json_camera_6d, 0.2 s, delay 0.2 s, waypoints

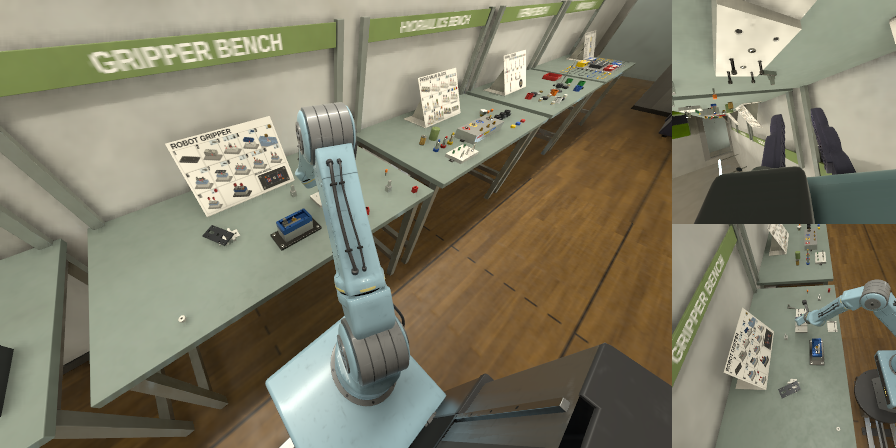R -49 -202 924, 18 -18 97, -97 -16 15, 28. Base. Camera 664, 0 -68 -73
{"arm": {"position": [-0.049, -0.202, 0.924], "rotation": [-0.131, 0.970, 0.205, -0.975, -0.163, 0.151], "gripper": 0.028}, "base": [0.000, 0.000, 0.000]}

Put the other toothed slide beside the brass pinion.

{"arm": {"position": [-0.023, -0.239, 0.960], "rotation": [-0.168, 0.965, 0.202, -0.962, -0.205, 0.181], "gripper": 0.028}, "base": [0.000, 0.000, 0.000]}
